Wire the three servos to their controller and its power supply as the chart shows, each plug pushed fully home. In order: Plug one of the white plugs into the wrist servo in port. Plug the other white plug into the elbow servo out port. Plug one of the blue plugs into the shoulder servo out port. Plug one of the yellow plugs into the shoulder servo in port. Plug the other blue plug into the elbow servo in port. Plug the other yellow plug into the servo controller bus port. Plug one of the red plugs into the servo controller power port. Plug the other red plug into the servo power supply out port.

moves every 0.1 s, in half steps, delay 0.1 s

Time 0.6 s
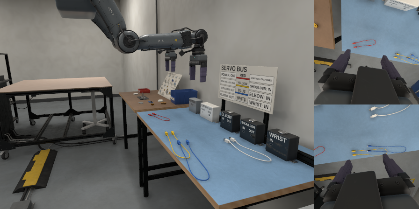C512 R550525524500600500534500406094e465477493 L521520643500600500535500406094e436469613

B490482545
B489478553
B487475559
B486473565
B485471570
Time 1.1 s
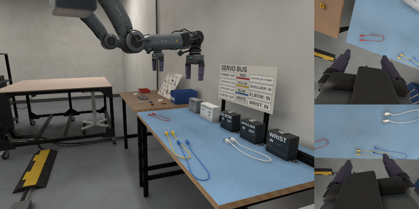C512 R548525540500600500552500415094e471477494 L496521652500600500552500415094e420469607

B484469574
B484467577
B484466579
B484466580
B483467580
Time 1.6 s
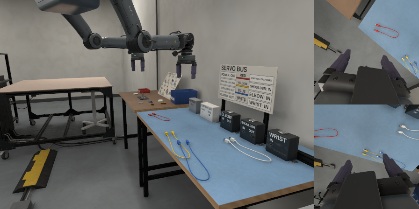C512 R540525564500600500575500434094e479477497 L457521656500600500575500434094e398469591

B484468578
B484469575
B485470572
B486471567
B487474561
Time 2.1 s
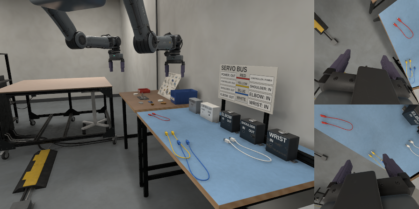C512 R524525584500600499591500458094e485477502 L418521648500600500591500458094e381469568

B488477554
B490481547
B491484540
B493487531
B495491522
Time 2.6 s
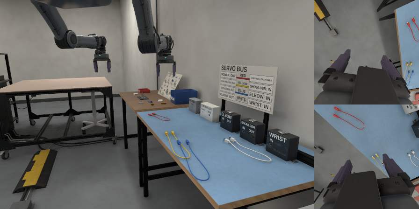C512 R512525594500600500597500476094e489477507 L396521637500600500597500476094e373469551

B497495513
hold
hold
hold
hold
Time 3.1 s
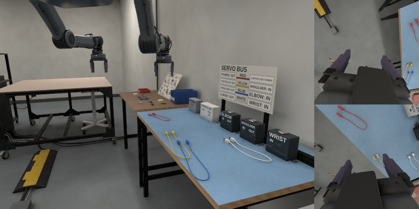C512 R509525596500600500598500479094e490477508 L393521635500600500598500479094e372469547

R520500484503496501460
R543500463508492502460
R562502445511488502460
R575502436512484504500
R583500430513482501460
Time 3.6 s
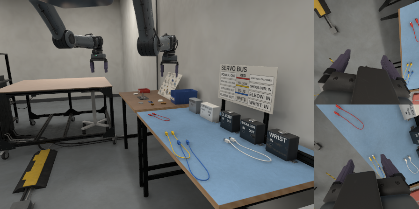C512 R520525587498600506599503486074e489480501 L393521635500600500598500479094e372469547

R585500429512482499460
R586500428509484496467
R588500427506484491500
R587502425505484487500
R589502424503484483500
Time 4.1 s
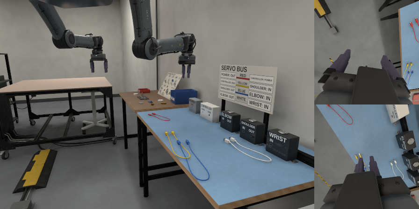C512 R544525567500599515600500503020e486484491 L393521635500600500598500479094e372469547

R590500426502486482500
R590500426499486481500
R590500426498484480500
R590500423494484477500
R590500423493484476500
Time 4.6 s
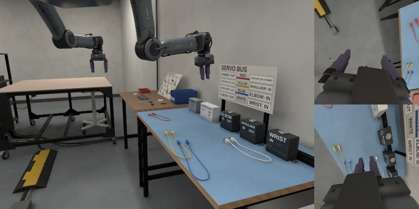C512 R569526546515597517597482518020e490485483 L393521635500600500598500479094e372469547

R592500422489484474500
R589498424486484473500
R582498432487484475500
R563498447491488480500
R544500462493492486500
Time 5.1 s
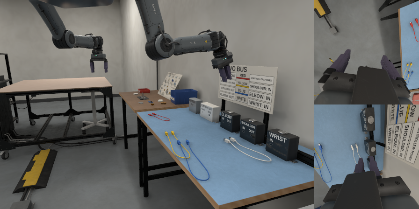C512 R593525526536593511586463535020e501484468 L393521635500600500598500479094e372469547

R524500481496496491500
hold
hold
hold
hold
R500504500 L500504500
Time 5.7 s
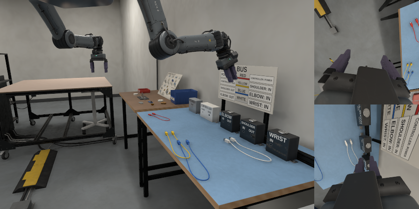C512 R597525523540591509583459539020e505483462 L393521635500600500598500479094e372469547

R500512500e498514504 L500512500e500514500
R500522500e498526504 L500522500e500526500
R497532499e499534503 L500530500e500534500
R500536500e500538500 L500538500e500538500
R500544500e502540499 L500546500e500542500
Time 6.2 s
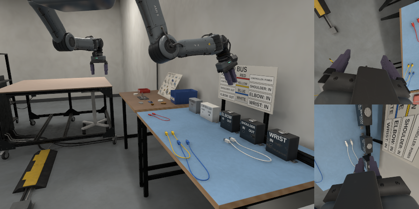C512 R597530522540591509583459538020e505487462 L393525635500600500598500479094e372473547

R500552500e502540496 L500552500e500542500
R500550500e501540497 L500550500e500542500
R500542500e500540500 L500542500e500542500
R500540500e501540502 L500538500e500542500
R500540500e501542502 L500540500e500542500
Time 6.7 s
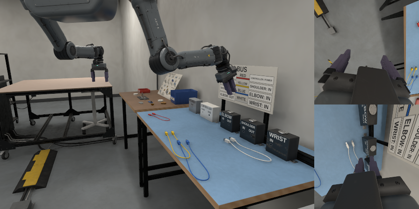C512 R597543522540591509583459539020e505499461 L393539635500600500598500479094e372485547

R500542500e500542500 L500542500e500542500
R500542500e500542500 L500542500e500542500
R500544500e500542500 L500542500e500542500
R500540500e499542503 L500540500e500542500
R500540500e500542500 L500542500e500542500
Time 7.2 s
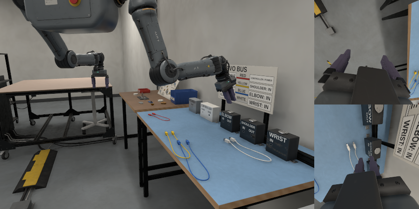C512 R597555522540591509583459538020e505510461 L393550635500600500598500479094e372497547

R500542500e500542500 L500542500e500542500
R500542500e500542500 L500540500e500542500
R500542500e501542502 L500540500e500542500
R500542500e501542502 L500542500e500542500
R500540500e500542500 L500542500e500542500
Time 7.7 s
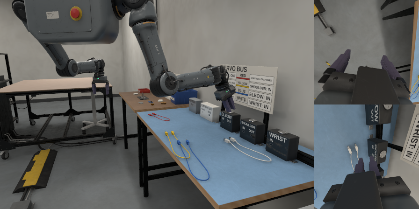C512 R597567522540591509583459539020e505522461 L393562635500600500598500479094e372508547

R500542500e500542500 L500544500e500542500
R500542500e500542500 L500542500e500542500
R500540500e500540500 L500540500e500542500
R500540500e500540500 L500540500e500540500
R500540500e500540500 L500540500e500540500
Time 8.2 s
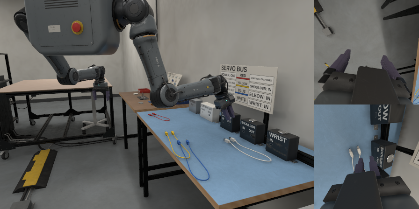C512 R597578522540591509583459539020e505534461 L393574635500600500598500479094e372520547

R500540500e500540500 L500540500e500540500
R500540500e499540503 L500538500e500540500
R500534500e499540503 L500534500e500540500
R500526500e499540506 L500526500e500538500
R500516500e498526504 L500516500e500526500
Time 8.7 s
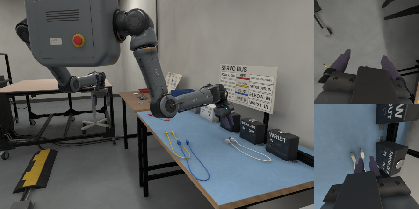C512 R597589522540591509583459539020e505545462 L393584635500600500598500479094e372531547

Re501510502 Le500510500
hold
hold
hold
R503518493 L500502500
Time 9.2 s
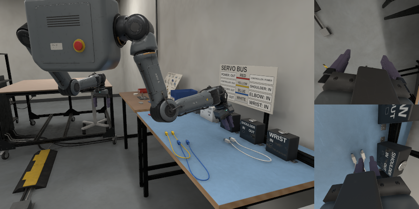C512 R597591522540591509583459539020e505549462 L393586635500600500598500479094e372534547

R506536488 L500502500
R507544483
R507544483
R507540485
R505534489
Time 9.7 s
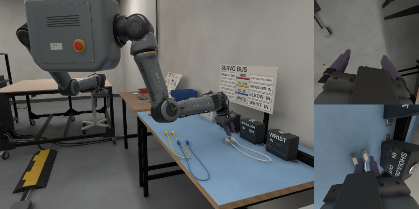C512 R599599519540591509583459539020e506548459 L393586635500600500598500479094e372534547

R503526493
R501520497
R500516500
R501512502
R508514504
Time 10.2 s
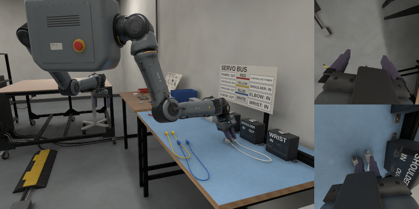C512 R600605518541591510583459538020e507547457 L393586635500600500598500479094e372534547

R513514505498500501497
R507514503
hold
hold
R496508498499500503497
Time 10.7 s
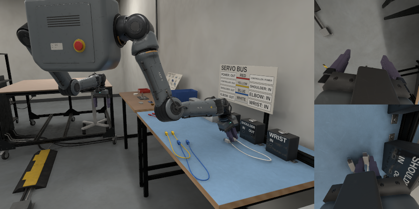C512 R603606519541591510582458538018e510547459 L393586635500600500598500479094e372534547

hold
R496508498498500504500
R497510499494500516500
R499514498492498530500
R499514498491498536497
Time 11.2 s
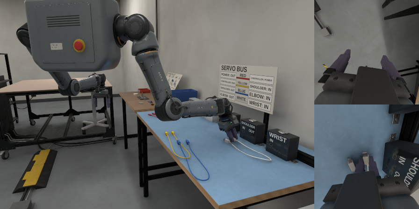C512 R603607519536593508585464539016e510547462 L393586635500600500598500479094e372534547

R499514498491500536500
R499514498491500536500
R497514499492498535500
R496510498495498521500
R496508498497500507500
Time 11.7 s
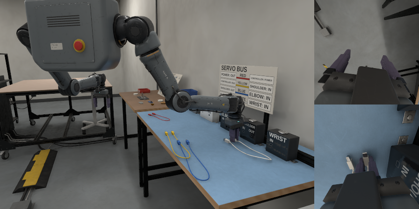C512 R603608519503600501591497542016e523541481 L393586635500600500598500479094e372534547

hold
hold
R496480498502500496492
R499450498503502491492
R506428491505512487492
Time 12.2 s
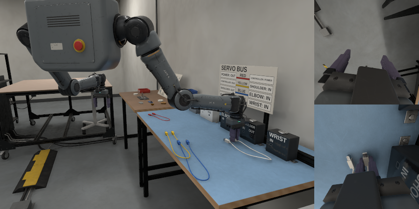C512 R603607519501600501591499542016e523540482 L393586635500600500598500479094e372534547

R511426480506524488500
R511454463505542494500
R514484449504556499500
R515500444504562502500
R515502444504562502500
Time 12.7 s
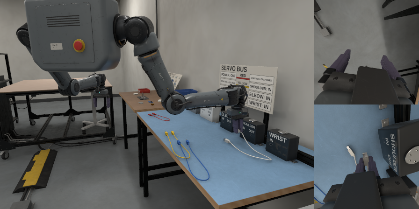C512 R605593512510599504599490512015e516544481 L393586635500600500598500479094e372534547

R515500444504562502500
R513502442504564502500
R513502442502562503500
R513502445502562506500
R514500447502562506500
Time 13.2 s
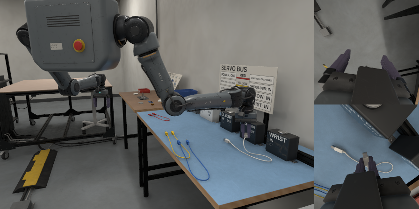C512 R609593496509600502588493453015e516544477 L393586635500600500598500479094e372534547

R513500445502562506500
R512502443500562507500
R514504447501560509500
R523508460502550506500
R533516477501536504500
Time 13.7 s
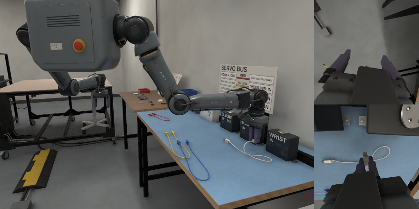C512 R613594480502600500547499412015e522542473 L392586635500600500598500479094e372534547

R534522493499518503500
R532520504
R519514506499500498500
hold
hold
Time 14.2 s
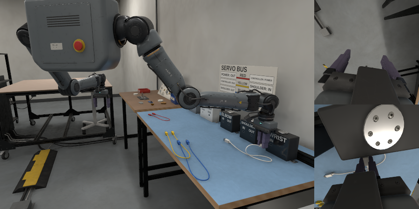C512 R621599478499600500531500405015e531536473 L393586635500600500598500479094e372534547

hold
hold
R507498503
R512500504
R514498503
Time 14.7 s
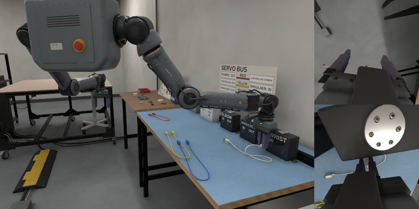C512 R621599479500600500531500405015e531536473 L393586635500600500598500479094e372534547

R511498502
R509500503
R509500503
R511500502
R511500502
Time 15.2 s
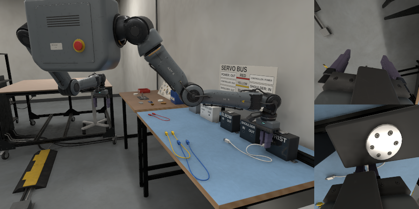C512 R624599479500600500531500405015e535533474 L393586635500600500598500479094e372534547

R512500504
R513498505
R516498506
R519498506
R521498505
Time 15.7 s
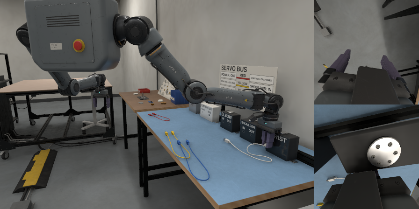C512 R627599480499600500531500405015e538530474 L392586635500600500598500479094e372534547

R523498506
hold
R515498504
hold
hold
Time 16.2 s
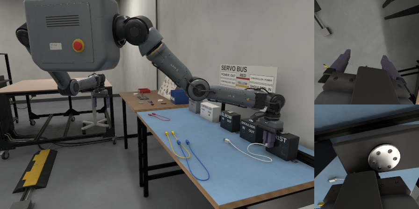C512 R628599481498600500531500405015e541527475 L392586635500600500598500479094e372534547

R508498502
R503498501502500496512
R503498501501500497500
R503498501
hold
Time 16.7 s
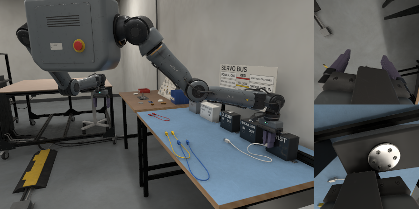C512 R628599481499600500531500405015e540529475 L392586635500600500598500479094e372534547

hold
hold
R497498499
R493476500
R487456502499494498500
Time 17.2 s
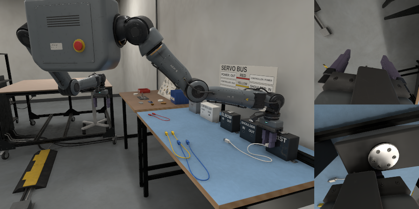C512 R628598481500600500531500405027e539529475 L393586635500600500598500479094e372534547

R473464517494474495500
R458482531488454494500
R451496541487446492500
R450500544486442490500
R453502545486440490500
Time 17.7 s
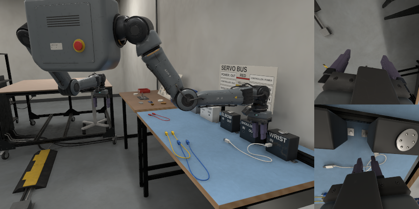C512 R619591488508599493561489422027e528538473 L392586635500600500598500479094e372534547

R453502545489440491493
R453502545489442491500
R451502546489442491500
R453502547490442492500
R454502549492442491500
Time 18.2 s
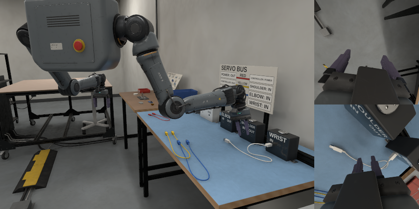C512 R606591500523597490592475469021e513546467 L393586635500600500598500479094e372534547

R454502549495442489500
R453502547496442488500
R455502548498444487500
R459500546498448487500
R466500536500458490500
